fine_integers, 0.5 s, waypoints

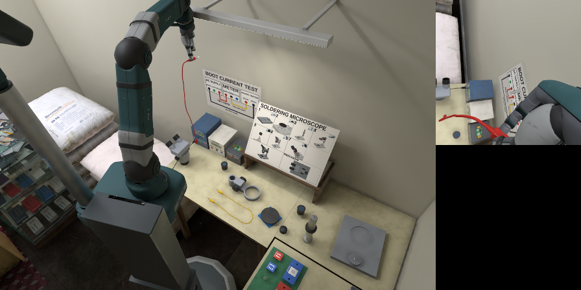R 585 3 1562, -33 -21 -92, 88 28 -38, 0, tips 16 35 124, 16 56 125, 7 45 62. Base. Camera -416 -466 2156, 64 26 -72, 28 -96 -9
58480,315,156237,-17135,-23840,5586,37,1592,3514,12415,1597,5627,12543,668,4476,6246,0,0,0

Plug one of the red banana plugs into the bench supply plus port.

58501,478,156250,-17113,-23790,5587,1,1690,5328,11711,1901,3818,11832,664,4481,6242,-6,0,-1
